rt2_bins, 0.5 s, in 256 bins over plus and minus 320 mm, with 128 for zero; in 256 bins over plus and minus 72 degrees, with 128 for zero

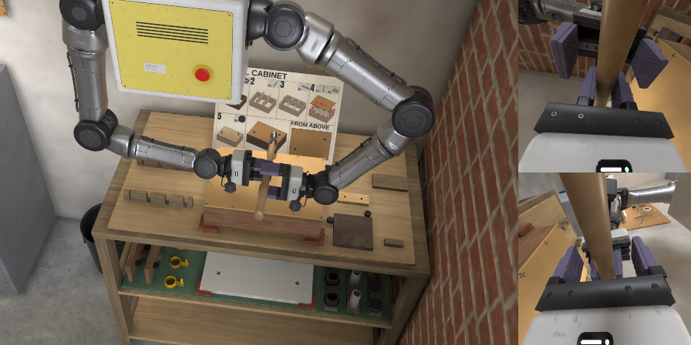R -50 -222 273, 1 100 0, 2 0 100, 78. L -11 -230 270, 0 -100 0, -1 0 -100, 26. Base. Camera -1106 -268 1416, 69 4 -73, 11 -99 5

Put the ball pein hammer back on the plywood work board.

0 157 128 128 128 128 128 43 128 128 128 128 128 128 255 128 128 128
